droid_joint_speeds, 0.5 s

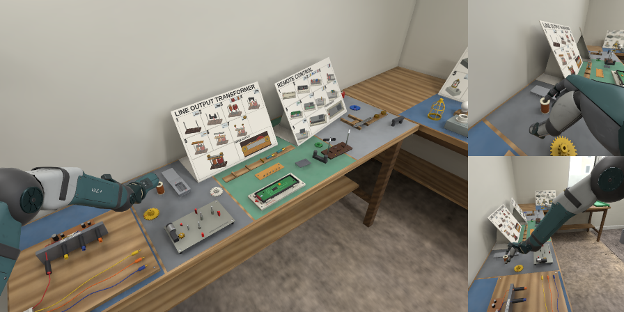R joints -50 61 81 -17 54, 513 598 87, -8 66 -75, 98 17 5, 40, tips 15 9 125, 15 84 126, 7 44 74. Torso joints 646. Base. Camera 398 -228 785, 41 68 -61, 82 -56 -6

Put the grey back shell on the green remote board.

[0.16, 0.46, -0.82, 0.30, 0.22, 0.59, 0.000, 0.000, 0.000, 0.000, 0.000, 0.000, 0.000, 0.000, 0.000, 0.000, 0.000, 0.000, 0.000]
